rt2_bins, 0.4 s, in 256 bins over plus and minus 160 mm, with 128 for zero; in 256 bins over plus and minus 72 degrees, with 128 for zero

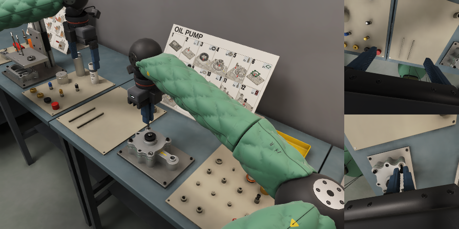R 704 76 880, 0 0 -100, 100 0 0, 9. L 699 361 982, -1 0 -100, 0 -100 0, 110. Base. Camera 251 -380 1388, 62 50 -61, 64 -77 3

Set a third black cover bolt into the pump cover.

0 127 128 122 128 128 128 240 128 128 128 128 128 128 0 128 128 128
